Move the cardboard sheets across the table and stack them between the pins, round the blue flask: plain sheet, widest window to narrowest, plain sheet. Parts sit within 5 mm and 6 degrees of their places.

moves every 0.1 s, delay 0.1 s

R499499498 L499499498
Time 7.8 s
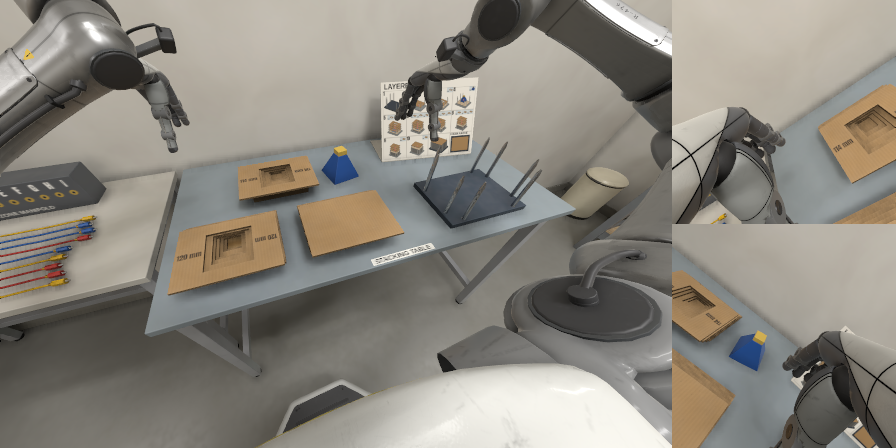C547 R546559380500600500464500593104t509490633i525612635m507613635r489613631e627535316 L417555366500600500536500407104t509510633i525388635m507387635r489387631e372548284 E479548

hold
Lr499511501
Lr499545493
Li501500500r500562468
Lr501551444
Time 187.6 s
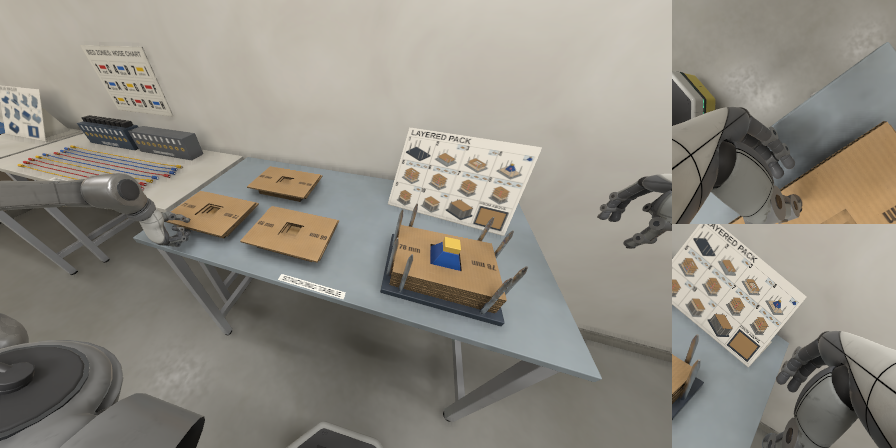C541 R637574329501600508533492594056t513515634i526587635m507587635r489543571e652529214 L376625387525558577518419555027t515471634i525427635m507429635r489456571e358533288 E514541

Lt501496500i500504500m500505500
L501500500t501496500i500505500m500505500
Lt501496500i500505500m500505500
Lt501496500i500505500m500505500
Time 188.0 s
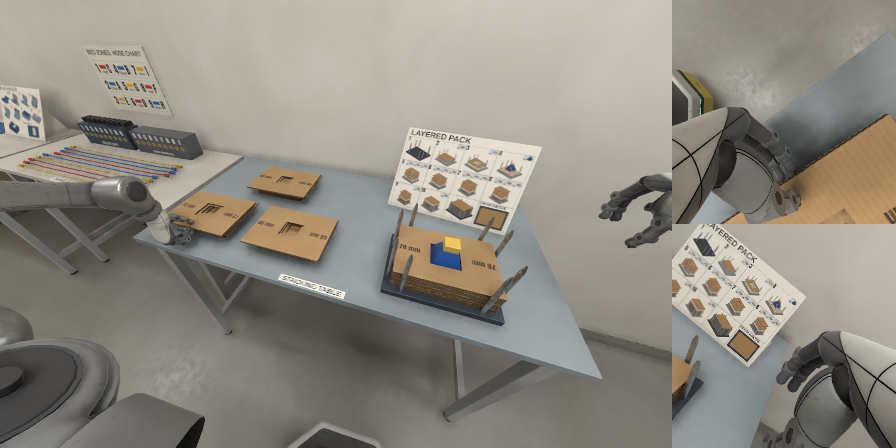C541 R637573329501600508533492594056t513515634i526587635m507587635r489543571e651529214 L377627389525558577518418555016t516466634i525432635m507435635r489456571e359534291 E514541

Lt500501500i500505500m500505500
Li500505500m500505500
Li500505500m500501500
Li500505500m500499499
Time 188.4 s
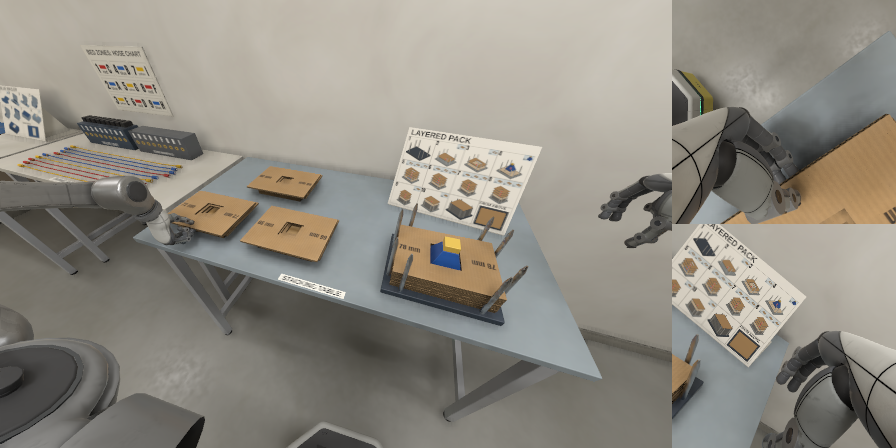C541 R637573329501600508533492594056t513515634i526587635m507587635r489543571e651529214 L377627389525558578518418555010t516466634i525439636m507441636r489456571e359534291 E514541

Lt500498500i500502500m500502499
Lt501489497i499503498m500506498r500500499
Lt502480494i498507496m499510496r500500497
Lt502476491i498510495m499512494
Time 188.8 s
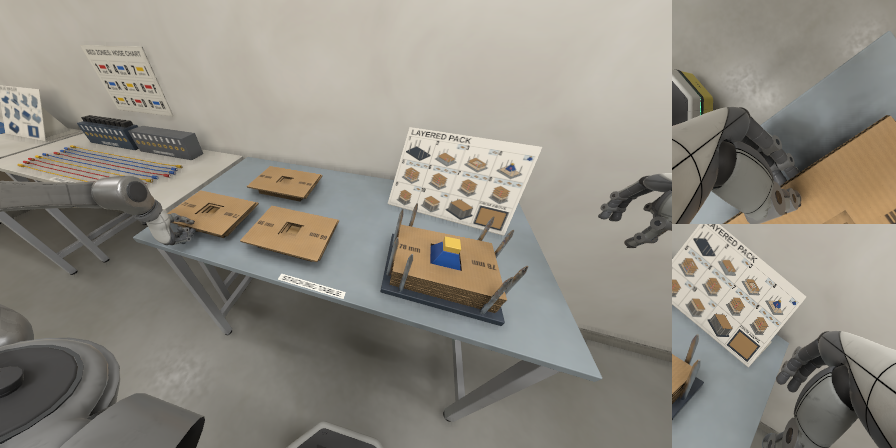C541 R637573329501600508533492594056t513515634i526587635m507587635r489543571e651529214 L377627389525558578518418555008t516466634i526442636m507442635r489456571e359534291 E514541

L500499499501500500500t502478492i498510496r500500497
L498498494505500498500t502479493m499512494r500500497
L497496490509501497500t502479493r500500497
L498493490513501495500t502479493r500499497
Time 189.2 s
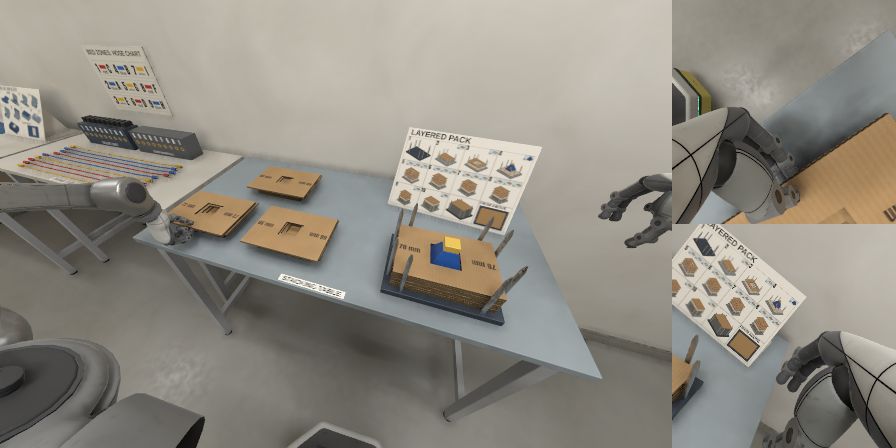C541 R637573329501600508533492594056t513515634i526587635m507587635r489543571e651529214 L377627388526555579517417552004t516463634i526442635m508443635r489456567e358534289 E514541

L500490494516500494500t502479492r500499497
L500489497516500495500t501480492r500499497
L502487499515501495500t501480492m498513493r500499497
L500483500513500496500t501480493
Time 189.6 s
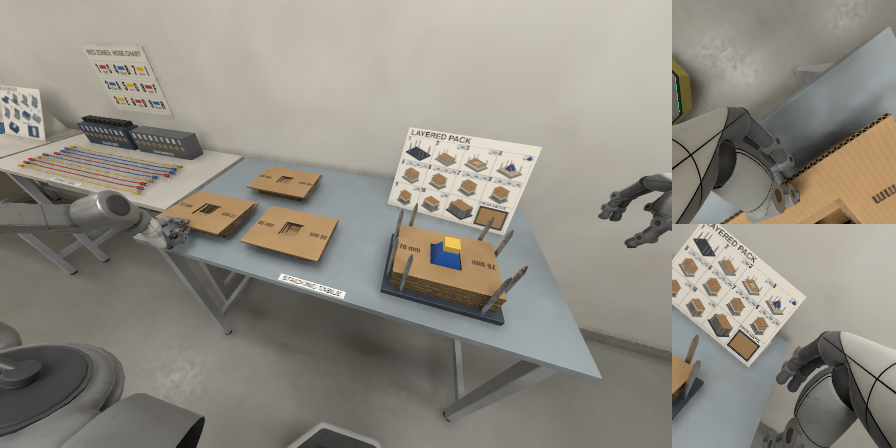C541 R637573329501600508533492594056t513515634i526587635m507587635r489543571e652529214 L377623387530536588511407534003t516463634i525444634m507442636r489455563e356531282 E514541

L498469503509499498500t501480493r500499499
L505455505505499499500t501480493i498507497r500499499
L516451504504500499500t501480493
L527459499t501480493
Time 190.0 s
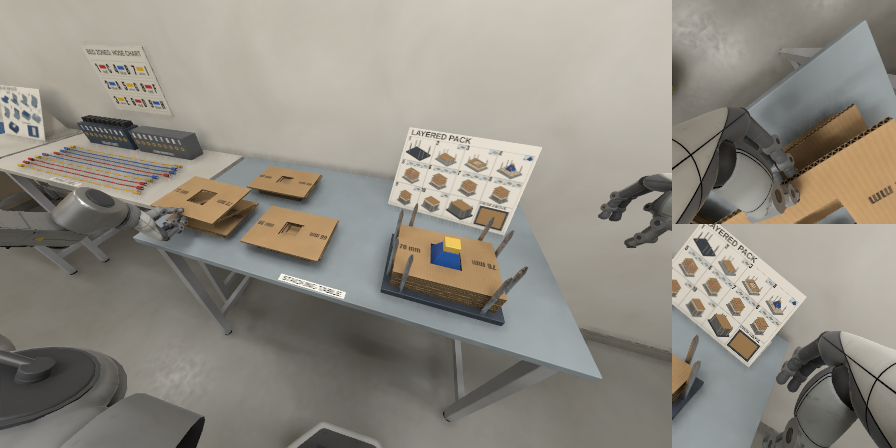C541 R637573329501600508533492594056t513515634i526587635m507587635r489543571e652529214 L378610388531523592507403522003t516462634i525444634m506443636r489454560e356526276 E514541

L541472492t501480493
L549484486t500481493
L552489484t501479492m500508495
L553489484t500479492m500508496
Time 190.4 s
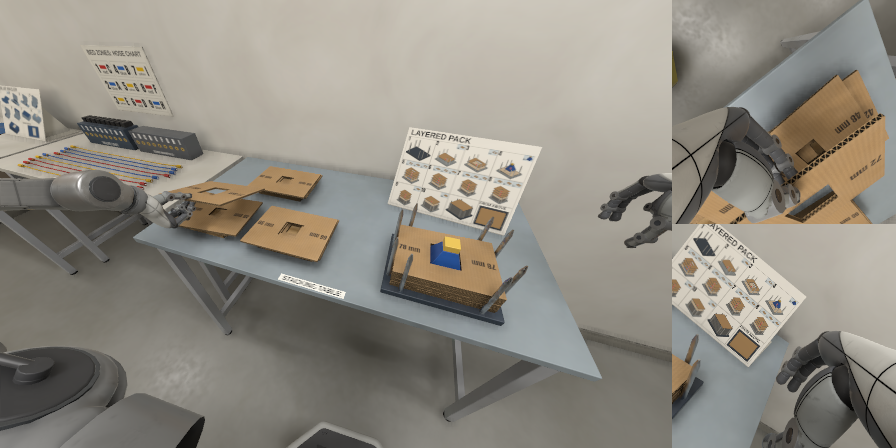C541 R637573330501600508533492594056t513515634i526587635m507587635r489543571e651529214 L393598386531521593507402520002t516463634i525444634m506446634r489454560e356522273 E514541

L553489484t500479492
L553489484501500499500t500479492
L553489484t500479492
L552489484t500479492i499506498
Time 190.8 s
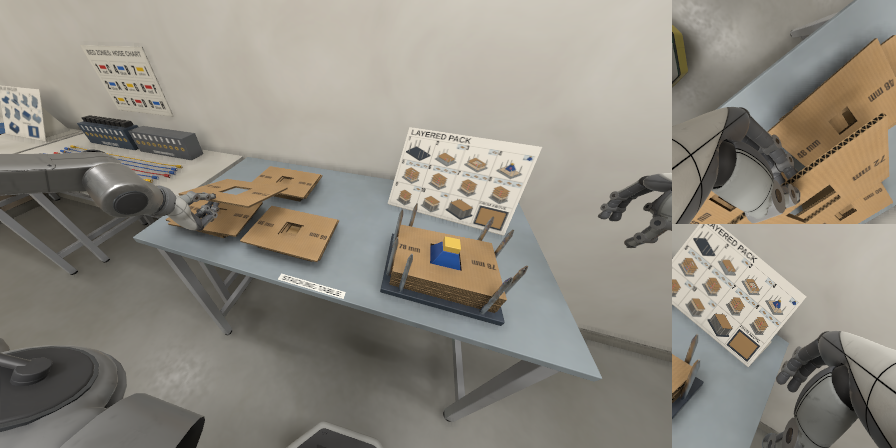C541 R637573330501600508533492594056t513515634i526587635m507587635r489543571e651529214 L415594379531520593506402519002t516463634i525444634m507446634r489454560e357523276 E514541

L552490484500500500500t500479492
L552491484501500500500t500479492
L552492484502500499500t500479492
L552493483502500499500t499479492
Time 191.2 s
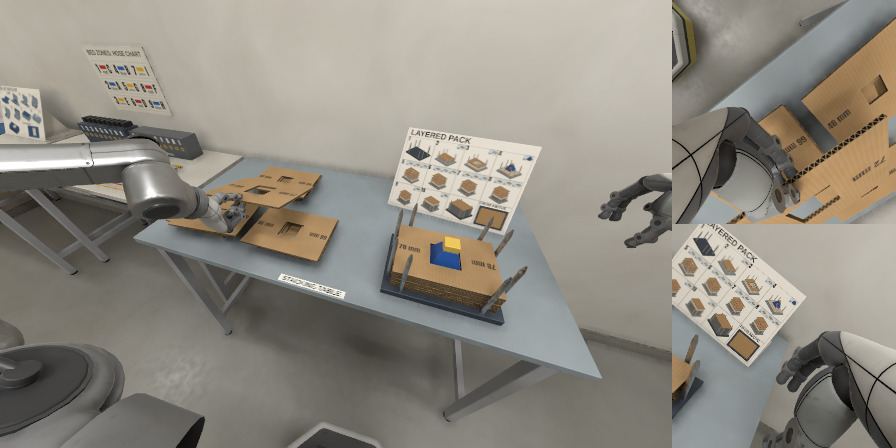C541 R637573330501600508533492594056t513515634i526587635m507587635r489543571e651529214 L437590373531519593506402518002t516463634i525444634m507445634r489454560e358529287 E514541

L552493483502500499500t499479492
L553494484502500499500t499479492e531526556
L553495484503500499500t499479492e539524558
L552495483503500499500t499479492
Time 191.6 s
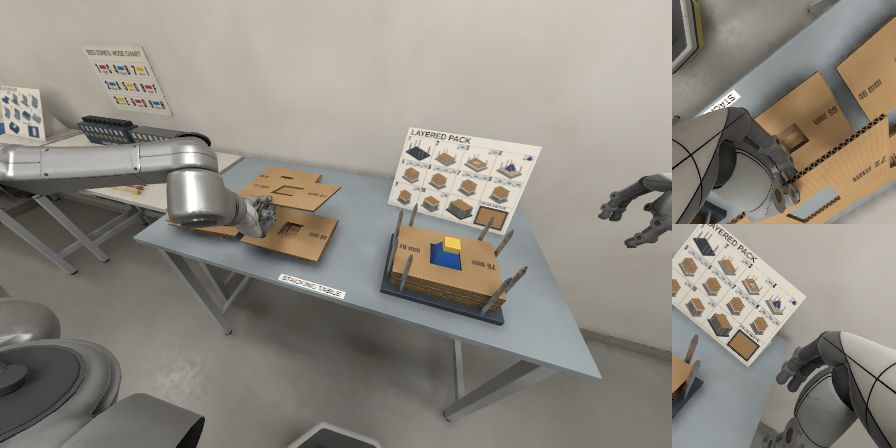C541 R637573329501600508533492594056t513515634i526587635m507587635r489543571e651529214 L459587366531516594505401515002t516463634i525444634m507445634r489454560e367540308 E514541

L552496483503500499500t499479492
L552496483503500499500t499479492m499508496e563520553
L553497482503499499500t499479492e569513548
L552498482503500499500t499479492e571508541
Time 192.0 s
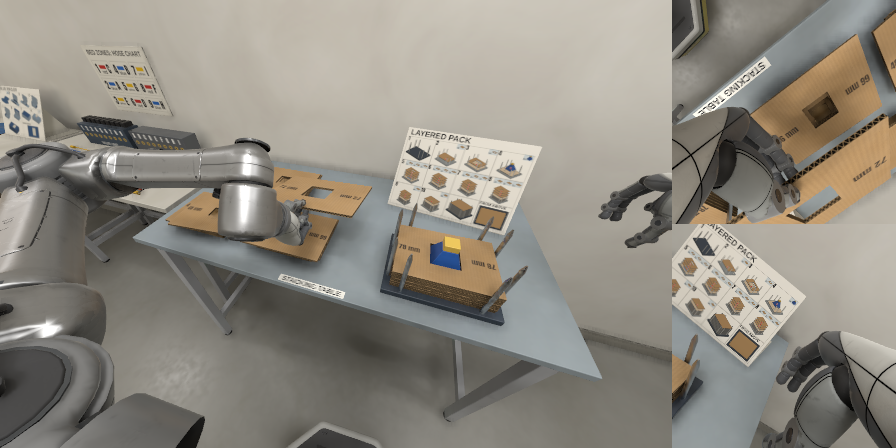C541 R637573329501600508533492594056t513515634i526587635m507587635r489543571e651529214 L482585359531512594504401511002t516463634i525444634m506445634r489454560e389549331 E514541

L552499482503500499500t498479492e573510533
L551499481t498479492e574500527
L551500480501500499500t498479492e575480518
Re501501503 L550500480t498479492e573467510
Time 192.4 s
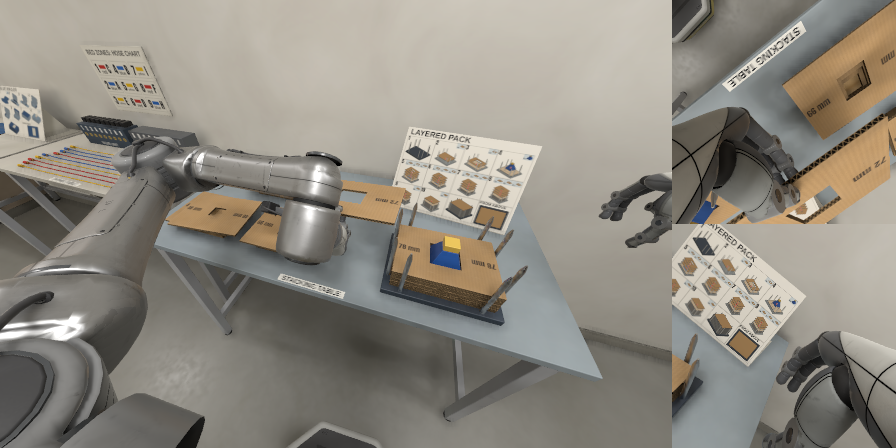C541 R637573329501600508533492594056t513515634i526587635m507587635r489543571e651528214 L504585351531508595503400508002t516463634i525444634m506445634r489454560e421551346 E514541

L550500479t498479492e572464503
L550500480t498479492e570467496
L549502480t498479492i499505498e566471490
L549501480t497479492e560482488
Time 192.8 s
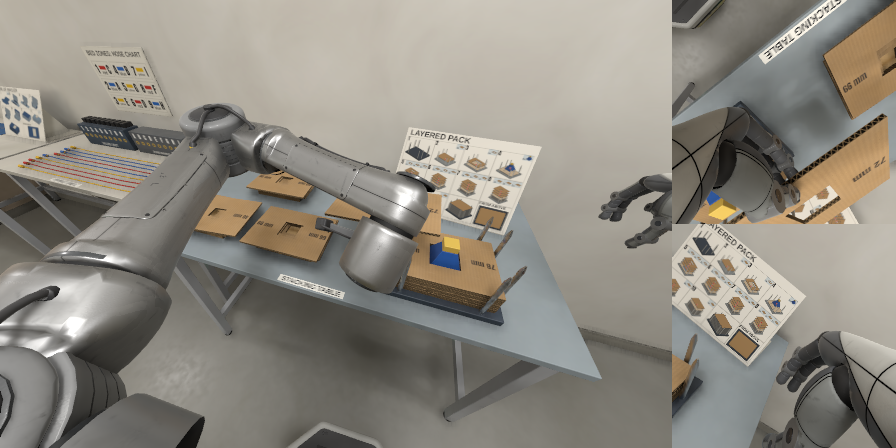C541 R637574329501600508533492594056t513515634i526587635m507587635r489543571e651529214 L526586343530507595502400506002t516463634i525444634m506445634r489454560e452537348 E514541

L549501480t497479492e556489485
L549501480500500499500t497479492e555488481
L549500480t497479491e552493479
L548500480t497479491e546503480
